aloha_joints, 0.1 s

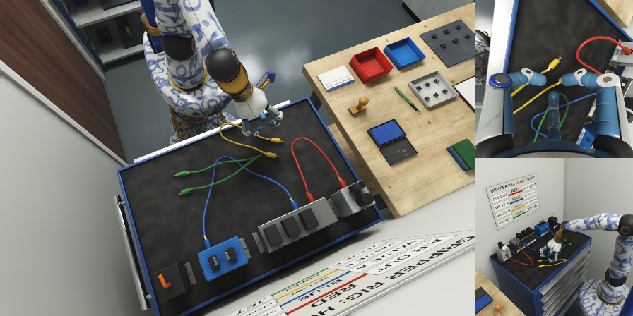R joints 32 -3 38 121 31 44 -3, 460 137 86, 31 37 -88, 94 -21 25, 27, tips 0 -22 133, 19 11 133, -18 10 132. Torso joints 489. Base. Camera 767 -82 786, -33 13 -94, 40 92 -1
[0.554, -0.055, 0.670, 2.107, 0.542, 0.765, -0.052, 0.19, 0.000, -0.022, 0.133, 0.019, 0.011, 0.133, -0.018, 0.010, 0.132, 0.489, 0.000, 0.000, 0.000]

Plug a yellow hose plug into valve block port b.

[0.551, -0.046, 0.657, 2.119, 0.602, 0.759, -0.142, 0.19, 0.000, -0.022, 0.133, 0.019, 0.011, 0.132, -0.018, 0.010, 0.132, 0.489, 0.000, 0.000, 0.000]
